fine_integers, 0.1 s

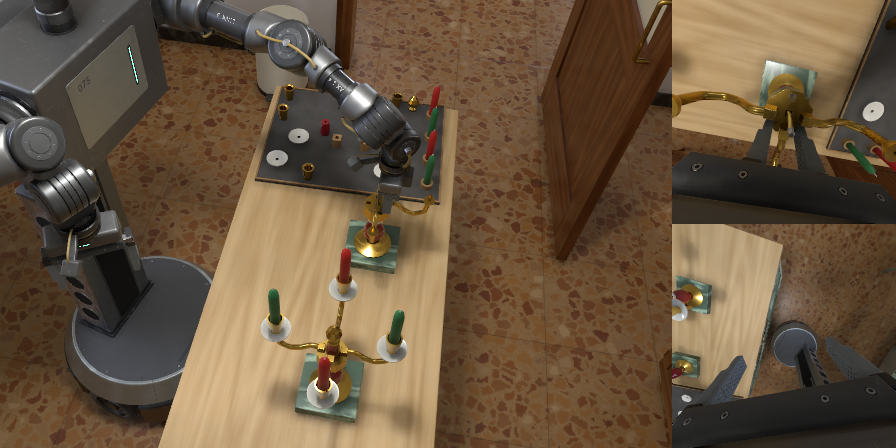R 360 -360 1240, 0 0 -100, -72 -70 0, 110. L 693 178 1015, -1 0 -100, -25 97 0, 30. Base. Camera 951 -783 2200, -23 57 -79, 91 41 4
35993,-35963,123994,28925,-12235,7,11000,69312,17783,101453,4028,-31100,-22,3033,0,0,0

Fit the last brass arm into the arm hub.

36020,-35962,123987,28934,-12234,26,11000,69426,17799,102035,4033,-31101,-19,3033,-1,0,3
